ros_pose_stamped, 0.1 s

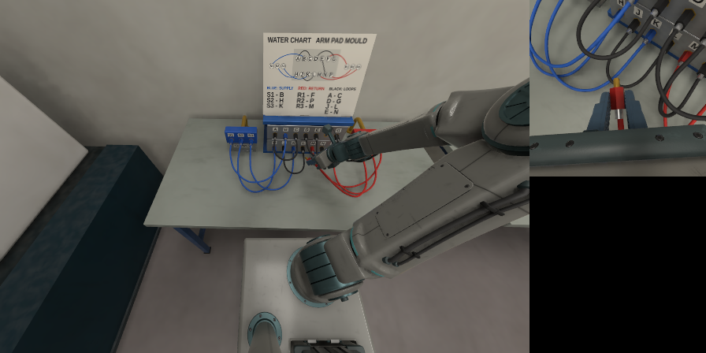R 463 -44 978, 43 37 -82, 65 -76 -1, 19. Base. Head 0 55. Camera -4 150 1535, 57 0 -82, 0 -100 0
pose: {position: {x: 0.4625, y: -0.0440, z: 0.9784}, orientation: {x: -0.896, y: -0.327, z: -0.281, w: 0.106}}
gripper: {position: 0.0189}
base: {forward: 0.0000, left: 0.0000, turn_left: 0.000}
head: {pan: -0.001, tilt: 0.961}

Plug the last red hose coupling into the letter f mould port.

pose: {position: {x: 0.4788, y: -0.0687, z: 0.9881}, orientation: {x: -0.919, y: -0.256, z: -0.290, w: 0.080}}
gripper: {position: 0.0003}
base: {forward: -0.0002, left: 0.0000, turn_left: 0.000}
head: {pan: -0.001, tilt: 0.960}
